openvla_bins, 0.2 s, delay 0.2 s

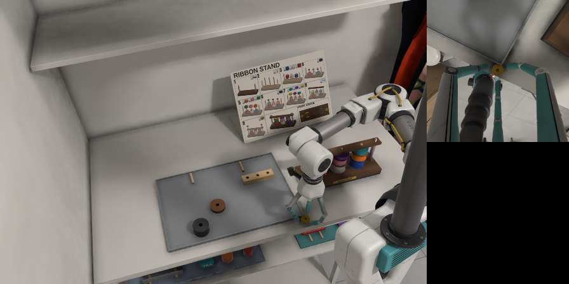R 317 255 1294, 8 72 69, 98 -20 9, 48, tips 0 -30 200, 26 15 200, -26 15 200. Base. Camera 1133, -7 -71 -70

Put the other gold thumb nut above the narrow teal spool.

128 129 129 128 129 128 70 128 128 128 128 128 128 128 128 128 128 128 128
